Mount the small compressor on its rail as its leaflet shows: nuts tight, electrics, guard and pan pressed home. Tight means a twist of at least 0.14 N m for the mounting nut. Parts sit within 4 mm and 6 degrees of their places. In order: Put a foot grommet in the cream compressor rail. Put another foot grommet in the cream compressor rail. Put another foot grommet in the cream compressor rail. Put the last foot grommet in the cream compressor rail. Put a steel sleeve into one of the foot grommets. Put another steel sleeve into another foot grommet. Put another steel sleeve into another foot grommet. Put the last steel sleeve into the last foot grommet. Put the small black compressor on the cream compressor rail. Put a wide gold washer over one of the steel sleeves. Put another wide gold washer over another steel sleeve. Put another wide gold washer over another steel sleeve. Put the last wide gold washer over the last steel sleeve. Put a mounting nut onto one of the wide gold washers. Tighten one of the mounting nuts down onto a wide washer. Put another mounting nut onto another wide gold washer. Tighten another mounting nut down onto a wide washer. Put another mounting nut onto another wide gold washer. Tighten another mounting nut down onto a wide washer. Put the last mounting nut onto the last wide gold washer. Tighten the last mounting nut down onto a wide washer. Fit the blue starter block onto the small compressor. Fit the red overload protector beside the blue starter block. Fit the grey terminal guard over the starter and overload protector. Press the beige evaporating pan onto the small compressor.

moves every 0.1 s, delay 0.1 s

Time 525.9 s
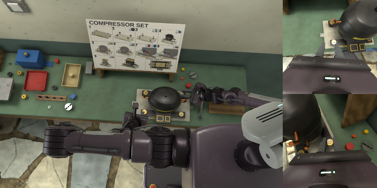C571 R554816360431566528538500593021e659729311 L496799329513582556597499478032e438684276

R501500497500492500500
R500499498500487500500
R501500498500484500500
R501499498500482500500
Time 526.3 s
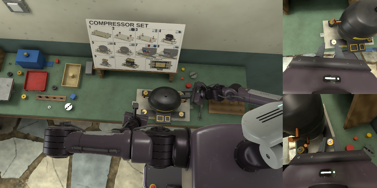C571 R554816360427566516521499598021e657726315 L496799329513582556597499478032e438684276

R500499498500481500500
R501499498500481500500
R501499498500481500500
R501499498500482500500
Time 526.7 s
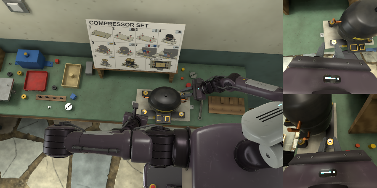C571 R554816359425566497495499600021e652722321 L496799329513582556597499478032e438684276

R501500497500482500500
R501500497500481500500
R501499498500482500500
R501499499500482499500
